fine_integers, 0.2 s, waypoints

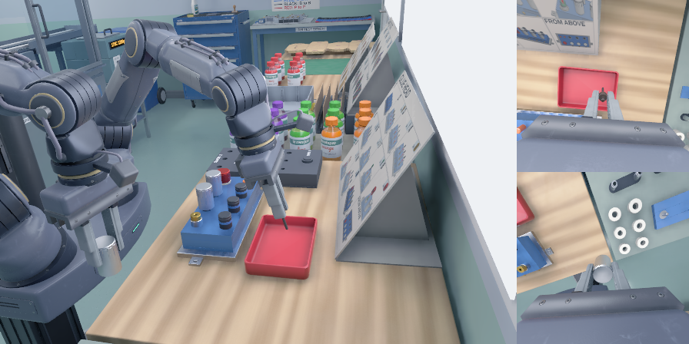R 362 -293 121, -1 0 -100, -26 -97 0, 33. L 583 -92 86, 24 1 -97, 1 -100 -1, 15. Base. Camera 720 -724 475, -23 87 -44, 97 23 -7
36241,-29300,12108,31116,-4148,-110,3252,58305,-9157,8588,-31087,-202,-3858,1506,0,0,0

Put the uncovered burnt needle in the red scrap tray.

36218,-29283,12139,31119,-4149,-117,38,58902,-9265,5593,-31091,-186,-4017,1285,4,-25,-2
